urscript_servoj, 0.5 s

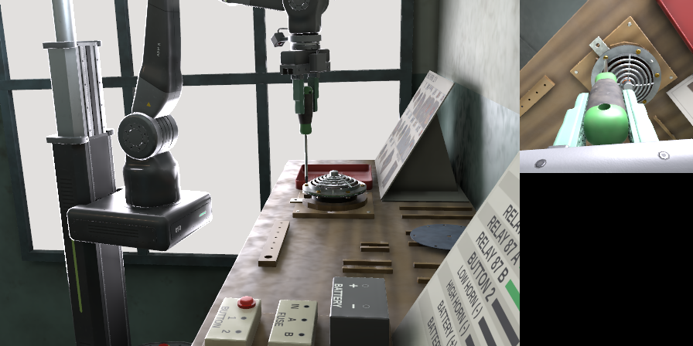R joints 0 20 80 0 79 -157, 509 -64 224, 0 0 -100, 40 92 0, 31. Torso joints 424. Base. Camera 893 -1253 378, -38 90 -23, 93 38 -4
servoj([-0.0020, 0.3568, 1.4005, 0.0025, 1.3850, -2.7316])
rq_move(182)
set_torso([0.424])
set_base([0.000, 0.000, 0.0000])

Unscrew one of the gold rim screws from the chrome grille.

servoj([0.0015, 0.3503, 1.3945, 0.0026, 1.3987, -1.6902])
rq_move(205)
set_base([0.000, 0.000, -0.0001])
